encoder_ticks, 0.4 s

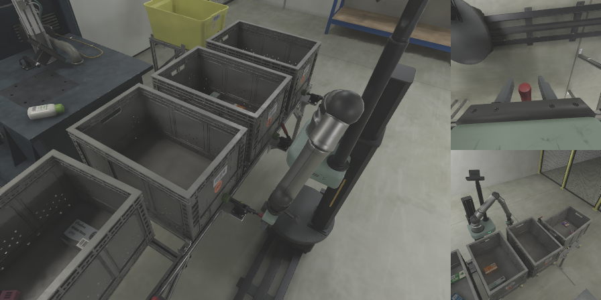R joints -102 52 -16 114 13 16 78, 86 450 21, 15 0 -99, -1 100 0, 51. Torso joints 480. Base. Camera -46 1048 1047, 35 -60 -72, -85 -53 3
893,2634,1870,3345,2202,2234,2939,51,480,0,0,2048

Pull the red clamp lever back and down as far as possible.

894,2616,1868,3351,2199,2245,2936,59,480,0,0,2048
